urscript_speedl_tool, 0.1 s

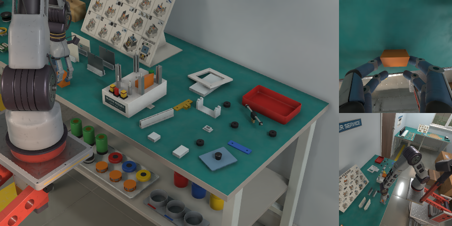R -385 1062 1652, -8 99 -7, 68 0 -74, 52, tips 18 -35 147, 18 34 147, -18 25 146, -18 -25 146. Base. Camera 1100, 1 59 80, 100 -2 0

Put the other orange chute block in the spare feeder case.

speedl(in_tool([-0.001, 0.000, -0.010, 0.00, 0.00, 0.00]), a=5)
rq_move(180)
set_thumb([0.000, 0.000, 0.000])
set_index([0.000, 0.000, 0.000])
set_middle([0.000, 0.000, 0.000])
set_ring([0.000, 0.000, 0.000])
set_base([0.000, 0.000, 0.00])
